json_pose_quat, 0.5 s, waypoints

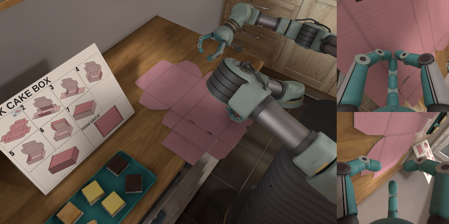R 657 -180 938, 19 81 -55, 13 53 84, 43, tips 0 -30 133, 25 14 132, -25 14 132. L 430 -15 902, 63 7 -77, 77 8 64, 6, tips 0 12 145, 9 -5 144, -9 -5 144. Base. Camera 246 633 1686, 37 -50 -78, -80 -61 1
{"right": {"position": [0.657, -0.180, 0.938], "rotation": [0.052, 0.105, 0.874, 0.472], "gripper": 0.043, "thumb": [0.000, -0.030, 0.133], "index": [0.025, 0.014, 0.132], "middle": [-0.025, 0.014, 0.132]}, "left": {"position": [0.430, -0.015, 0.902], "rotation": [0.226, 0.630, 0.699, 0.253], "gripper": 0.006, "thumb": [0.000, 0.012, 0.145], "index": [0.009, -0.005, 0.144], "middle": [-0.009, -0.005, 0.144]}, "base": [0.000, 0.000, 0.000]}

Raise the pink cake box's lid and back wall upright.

{"right": {"position": [0.653, -0.173, 0.923], "rotation": [0.046, 0.048, 0.858, 0.510], "gripper": 0.045, "index": [0.026, 0.015, 0.133], "middle": [-0.025, 0.015, 0.132]}, "left": {"position": [0.429, -0.015, 0.886], "rotation": [0.225, 0.630, 0.699, 0.252], "gripper": 0.002, "thumb": [0.000, 0.009, 0.143], "index": [0.005, -0.003, 0.142], "middle": [-0.004, -0.002, 0.142]}, "base": [-0.001, 0.000, 0.000]}
